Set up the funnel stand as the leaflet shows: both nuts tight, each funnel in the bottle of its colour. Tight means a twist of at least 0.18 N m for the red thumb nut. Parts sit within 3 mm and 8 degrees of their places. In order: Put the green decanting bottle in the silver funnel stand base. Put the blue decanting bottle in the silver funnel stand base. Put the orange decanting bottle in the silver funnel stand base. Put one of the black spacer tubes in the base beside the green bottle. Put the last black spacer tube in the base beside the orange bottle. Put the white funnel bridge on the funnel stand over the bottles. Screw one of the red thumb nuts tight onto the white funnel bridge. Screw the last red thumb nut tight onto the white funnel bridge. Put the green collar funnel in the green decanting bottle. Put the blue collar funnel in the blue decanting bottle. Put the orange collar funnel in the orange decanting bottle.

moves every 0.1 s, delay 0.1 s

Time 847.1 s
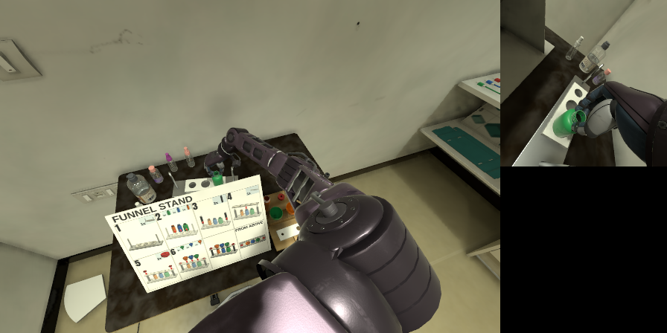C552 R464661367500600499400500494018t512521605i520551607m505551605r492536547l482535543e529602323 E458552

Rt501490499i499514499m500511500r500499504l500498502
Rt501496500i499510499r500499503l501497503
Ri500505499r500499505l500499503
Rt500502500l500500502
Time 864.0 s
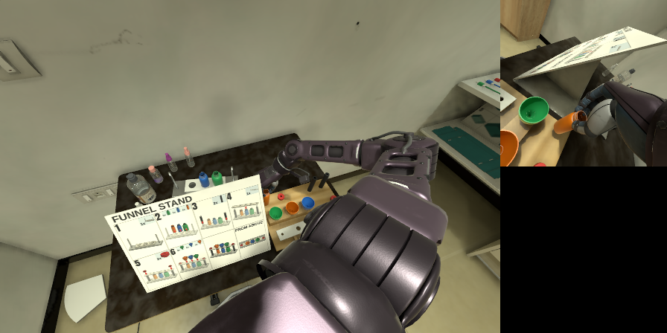C552 R512653343501600502405501469014t513523604i520549606m505552606r492533550l483533545e577576316 E458552

R468464522496504499500
R459470520496505499500r499501499l500501499
R452477518496505499500
R448482516496505499500
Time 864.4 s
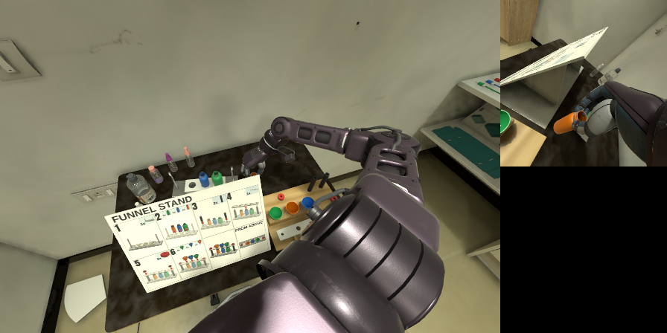C552 R497639353502600496403501475014t513523604i520549606m505552606r491534548l482534543e567581322 E458552

R447486514497504500500
R447487512498504500500t501512497r500501499l500501499
R446488511499504500500
R444488510500504500500t501513497i499494498m500494497r500501499
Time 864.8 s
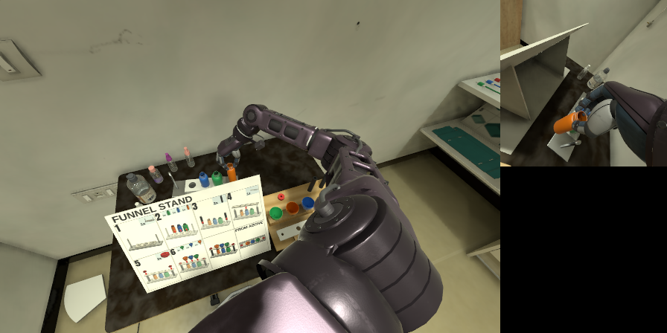C552 R476634358502600492402501481014t513524604i520549606m505552606r491535547l482535543e549588328 E458552

R443488509502504501500t501514496i498493498m500493497r500501500e454497514
R444488509503504501500t501515496e455492513
R445492508504504501500
R445500506505503501500
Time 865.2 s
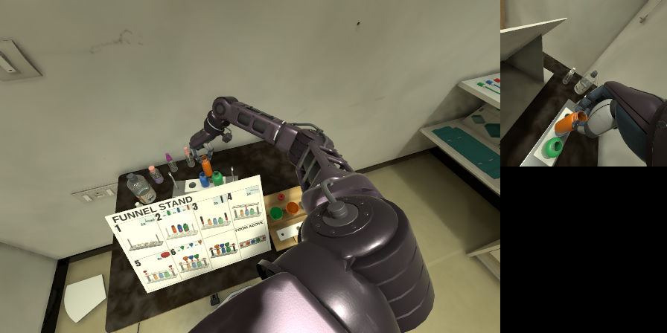C552 R453630362502600494401501486014t513524604i520549606m505552605r492536547l482535542e530587333 E458552

R451514505506503501500
R462530503505503501500
R476541501504504500500
R490544500504504500500
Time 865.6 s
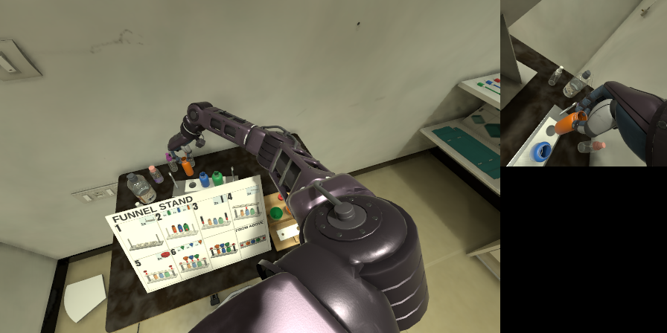C552 R438637364501600499401501489014t513524604i520549606m505552605r492536547l482535542e516588331 E458552

R499541499
R502536498502502501500
R501524498
hold
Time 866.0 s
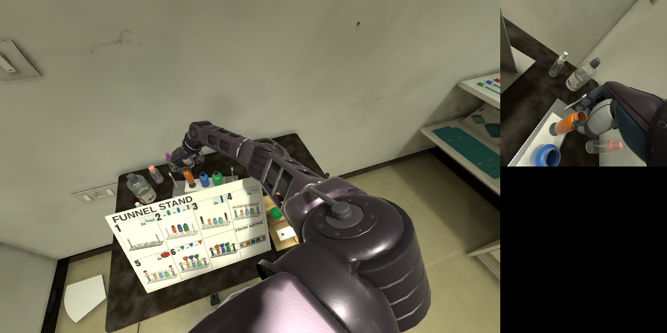C552 R437653364501600501400501493014t513524604i520549606m505552605r492536547l482535542e509594326 E458552

hold
hold
hold
Rt500514496m500492496
hold
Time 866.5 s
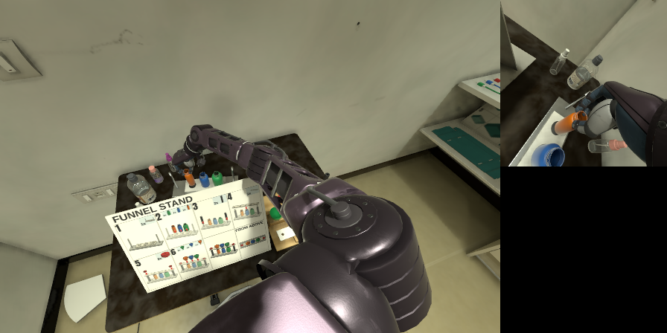C552 R437654364501600502400501493014t513524604i520549606m505552605r492536547l482535542e509595326 E458552

hold
R501499498
hold
hold
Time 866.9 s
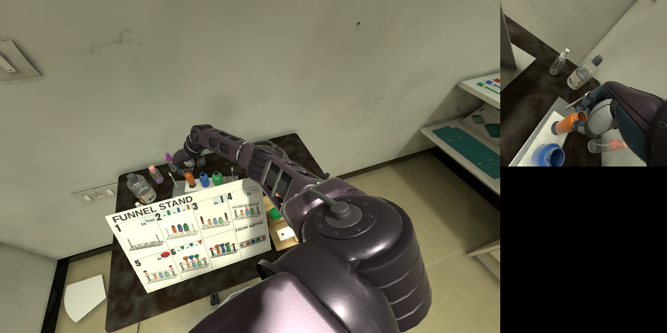C552 R437654364501600502400501493014t512524604i520549606m505552605r492536547l482535542e510595326 E458552

hold
hold
R499501499498500500500
R499502498496500501500
R500504498
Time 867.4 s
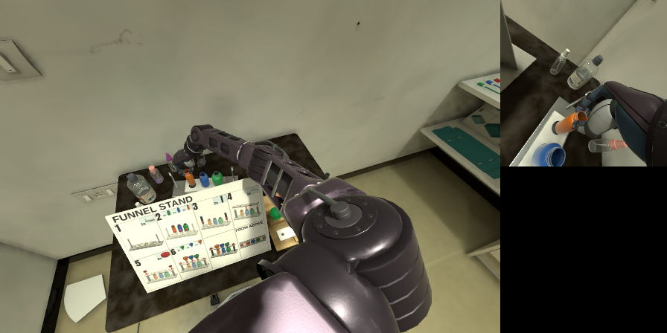C552 R437654364500600500400500493014t512524604i520549606m505552605r492536547l482535542e508595326 E458552

R501505499
R501506499
R500505499
R500505499
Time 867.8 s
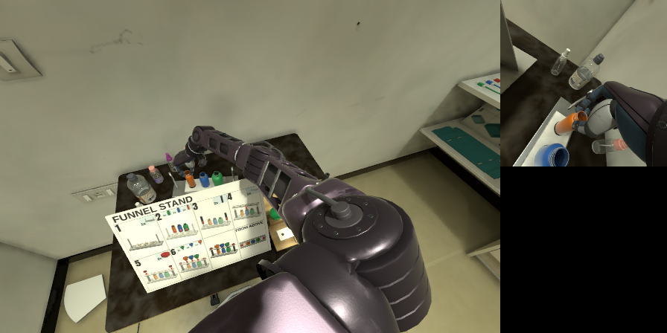C552 R437656364500600498400499493014t512524604i520548606m505552605r492536547l482535542e507595325 E458552

R500505499
R500505499
R500505499
R500505499
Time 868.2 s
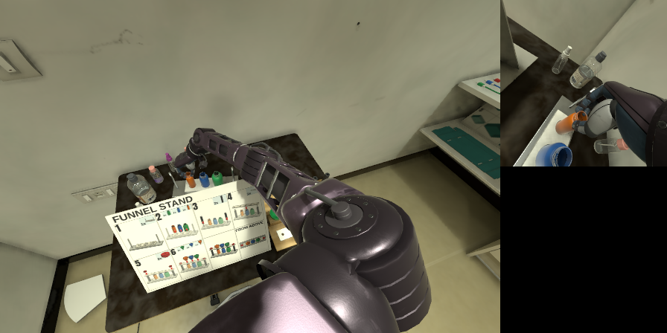C552 R437659364500600498400500493014t512524604i520548606m505552605r492536547l482535542e506595325 E458552

R499505499
R500504499
hold
hold
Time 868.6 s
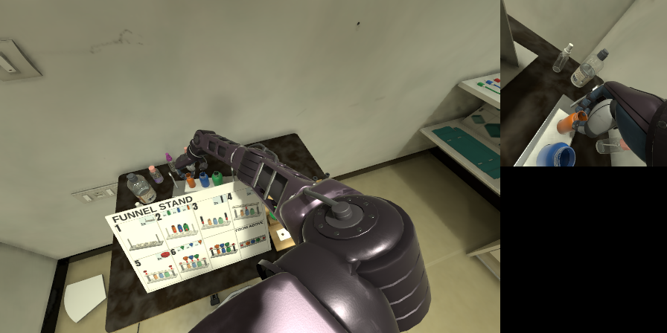C552 R437661364500600498400499493014t512524604i520548606m505552605r492536547l482535542e504595324 E458552

Rt500509498i500496499m500495498
R500500499t500501500i500499500m500499500
Rt500498500i500502500m500502500
Rt500497500i500504500m500504500
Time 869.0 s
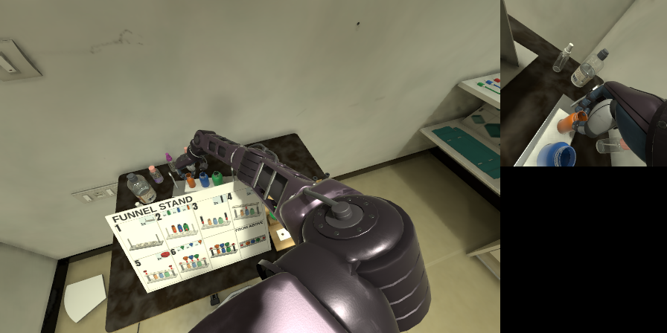C552 R437661364500600498400499493015t512523605i520549606m505552605r492536547l482535542e504595324 E458552

Rt500493500i500511500m500508500r500499501l500499501
Rt500491499i499514499m500510500r500499504l501498502
Rt500496500i499510499m500506500r500499503l500499503
Rr500499506l500499503
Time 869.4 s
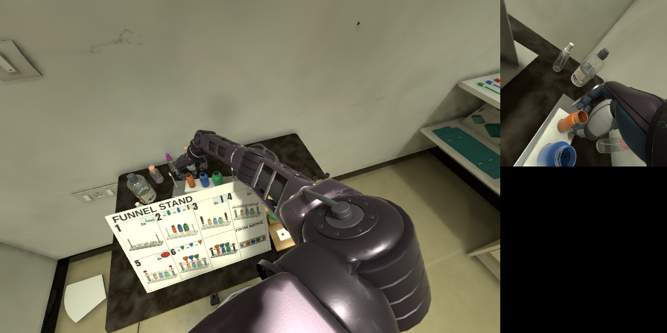C552 R437661364500600498400500493030t512517605i520559606m505560605r492535549l482534543e504595324 E458552

Ri501500500r500499504l500499505
Rr500500504
Rr500500502
R500498499
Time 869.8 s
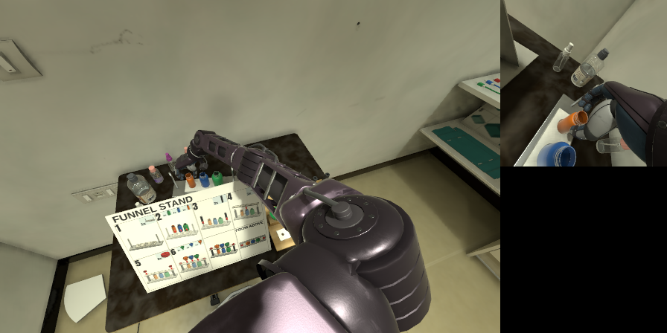C552 R437661364500600498400500493034t512516605i520562605m505563605r492534555l482533549e504595324 E458552

R500494499t501501500i500499500m500499500l501500501
R500487499500501500500
R502479501500503500500
R507470503500508500500t500501500
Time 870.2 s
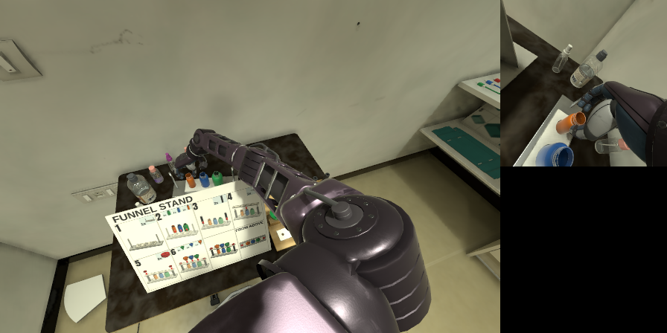C552 R437659364500600498400500493033t513516605i520562605m505562605r492534555l482533550e506595325 E458552

R515463505501512499500
R527460505501516499500
R537463505501518498500
R544469504501519498500
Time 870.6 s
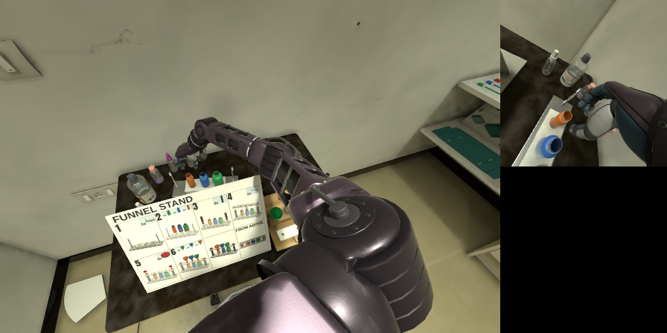C552 R445644367501600499401501512032t513517605i520561605m505562605r492534555l483533550e525593329 E458552

R549475504501520497500
R552481504501519496500
R554485504501519495500
R555489503500519495500
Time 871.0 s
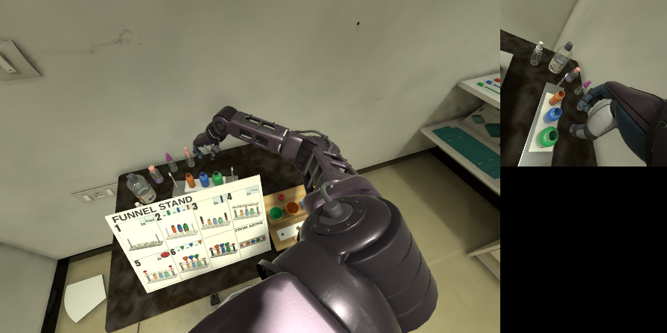C552 R462635369504600501406504535032t513517605i520561605m505562605r492534555l483533550e541590330 E458552

R555492502500519496500
R556495503500519496500
R556496503500519496500
R556497502499519497500
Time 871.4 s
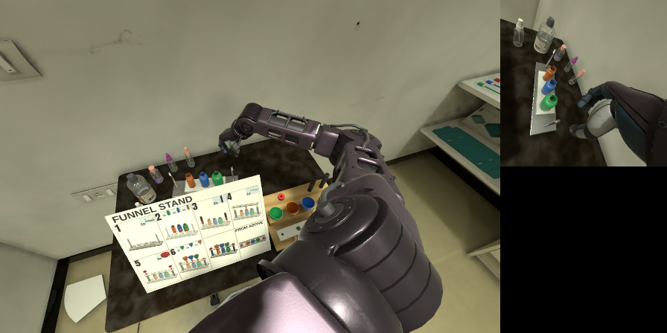C552 R487632371511599499421509561032t513517605i520561605m505562605r492534555l483533550e563579326 E458552

R556497501499519498500
R556498500500519499500
R556498500501519500500
R556500500501519501500
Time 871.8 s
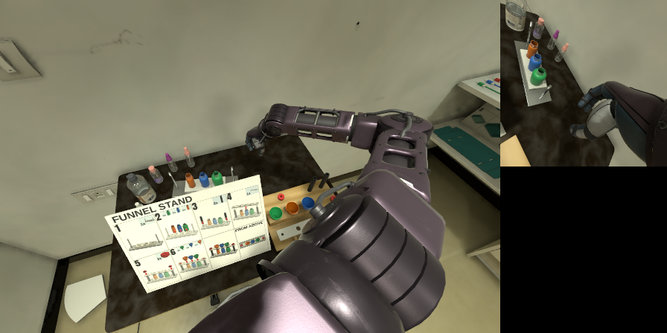C552 R510631372512599496440510579032t513517605i520561605m505562605r492534555l483533550e576561322 E458552

R557501499500519501500
R558503498501519502500
R557504497502519503500
R557506496502520503500
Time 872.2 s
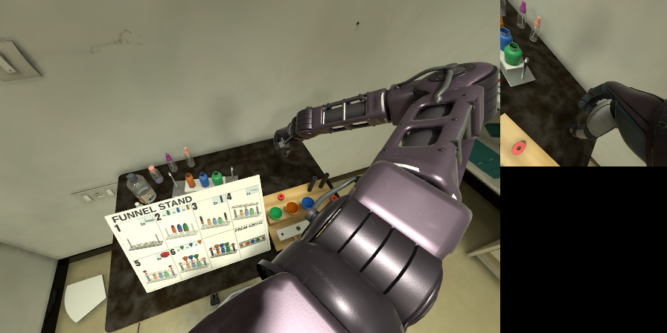C552 R530632372509599495459508591032t513517605i520561605m505562605r492534555l483533550e578543320 E458552

R557508495502520503500
R557512494502520502500
R556517493503519502500
R553523493503519501500
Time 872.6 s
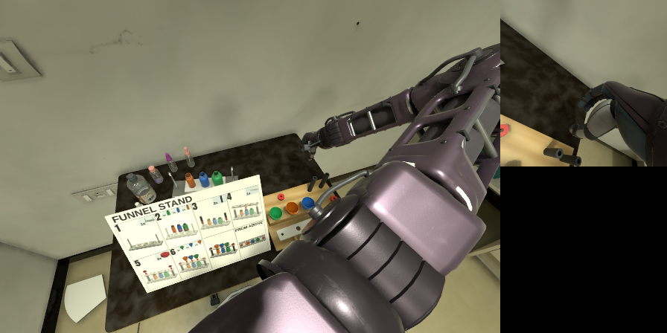C552 R553635371503600496484504599032t513517605i520561605m505562605r492534555l483533550e582537316 E458552

R546529492502518501500
R536533492501517500500
R524533493501514499500
R513530495501511499500
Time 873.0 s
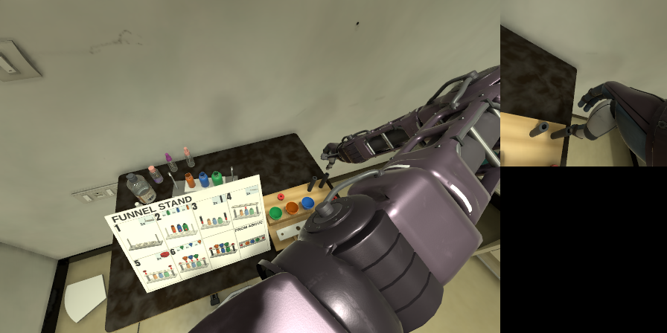C552 R572646368501600498509501600032t513517605i520561605m505562605r492534555l483533550e585543314 E458552

R505522497500507500500
R501512498
R499504499
hold
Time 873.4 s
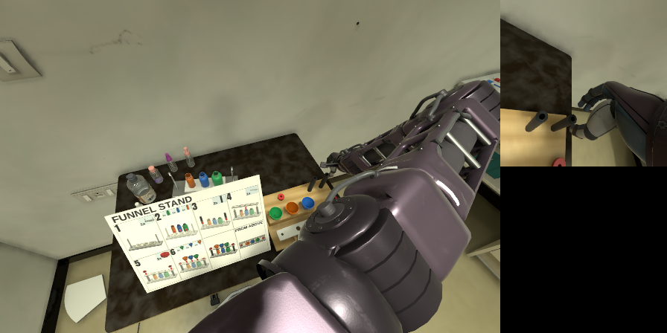C552 R576655367500600499519501598032t513517605i520561605m505562605r492534555l483533550e583550316 E458552

R499499500500500499500
hold
hold
hold
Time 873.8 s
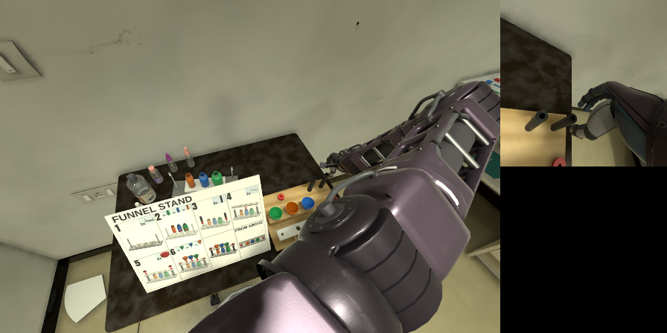C552 R576655367501600499519501598032t513517605i520561605m505562605r492534555l483533550e583550316 E458552

hold
hold
R498500500
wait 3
R498508500
R498517499
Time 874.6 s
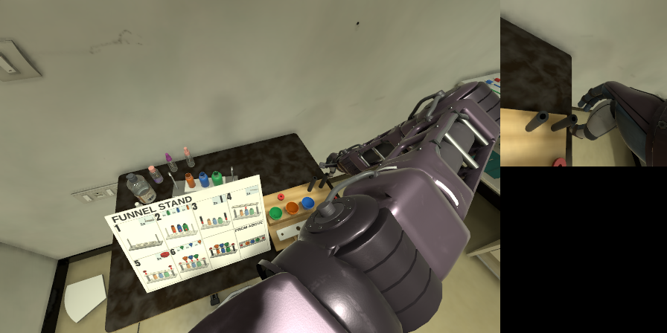C552 R576656367501600499519501598032t513517605i520561605m505562605r492534555l483533550e583551317 E458552

R497523499
R498523499t500506500i500495500m500495500
R498519499
R499514498t500506500i500495500m500495500
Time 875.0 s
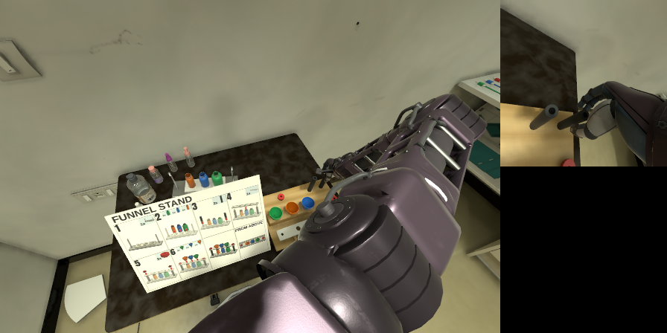C552 R575664367501600499519501598027t513520605i520559605m505559605r492534555l483533550e580557318 E458552

R499508498t500505500i500495500m500495500
Rt500505500i500495500m500495500
Rt500505500i500495500m500495500
Rt500506500i500495500m500495500
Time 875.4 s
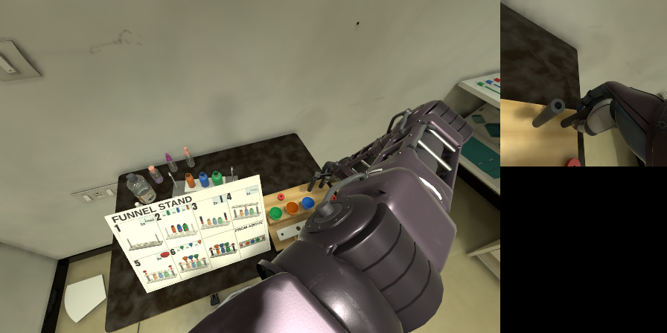C552 R575667366501600499519501598014t513526605i520552605m505553606r492534555l483533550e579561319 E458552

Rt500501500i500495500m500500499
Rm500501499
Rt500511497i499497499m500495498l500500499
Rt501520493i498494497m500491497r500500497l500500498
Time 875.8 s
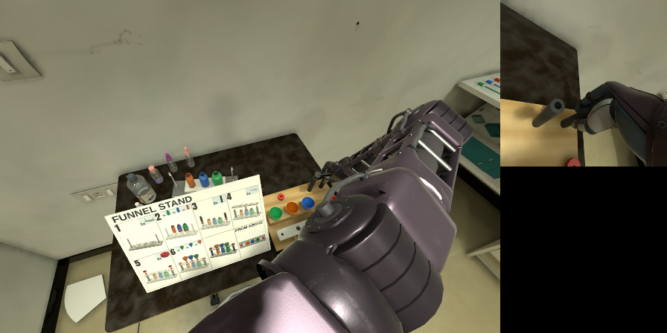C552 R575667366501600499519501598012t513527605i521549606m505553605r492534555l482533550e579561319 E458552

Rt501516495i498496498m500493498
Rt502515495i499494498m499491497l501500498
Rt502516494r500500498l501500498
R499494499i499493497r500500498
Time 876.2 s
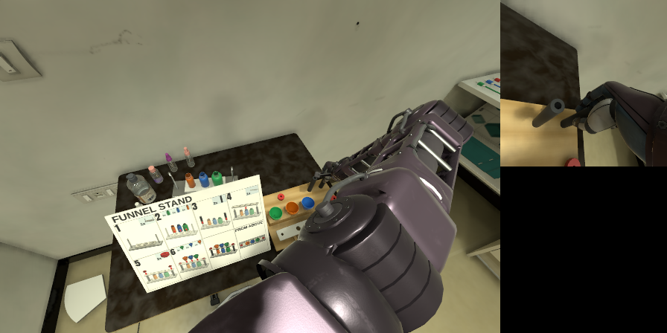C552 R575667366501600499519501598010t513529605i520549605m505553606r492534553l483533548e579561319 E458552

R498485499m500491496r500500498l500500498
R498474499500499500500t500515495r500500498l500500498
R498464500500496500500
R495455500500493500500i498494498r500500498l500501498
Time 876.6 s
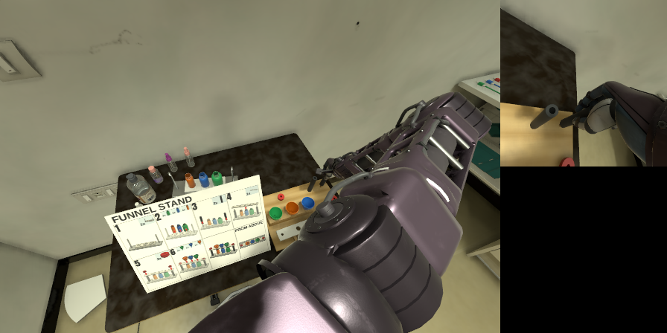C552 R575658366501600499517501598009t514529605i520549605m505552605r492534550l483533545e582553317 E458552

R491448501500489500500t500517494i498494498m500490496r500501498
R481448501500487500500t501519493i498493498
R469454501500486500500t501520492i499491497m500488495l500501499
R456467501500485500500t501521491r499501499
